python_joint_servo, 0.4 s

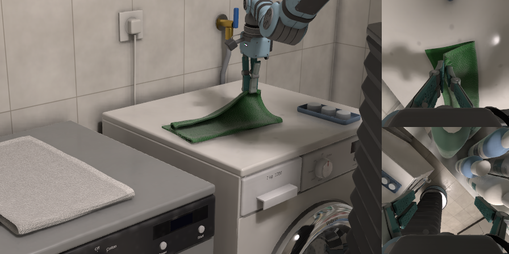R joints 70 0 45 0 -115 0, 554 -212 1126, 0 0 -100, 0 -100 0, 120. L joints 39 20 58 15 -93 -75, 494 370 942, 10 3 -99, -89 -43 -10, 5. Torso joints 488. Camera -1201 456 1405, 94 4 -33, 5 -100 1
right.servo_j([1.216, -0.001, 0.793, -0.001, -2.008, 0.001])
right.gripper.move(0.120)
left.servo_j([0.684, 0.351, 1.020, 0.264, -1.626, -1.304])
left.gripper.move(0.005)
torso.move(0.488)

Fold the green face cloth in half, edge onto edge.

right.servo_j([1.219, 0.000, 0.786, 0.000, -2.006, 0.001])
left.servo_j([0.739, 0.301, 0.700, 0.197, -1.223, -1.157])
left.gripper.move(0.000)
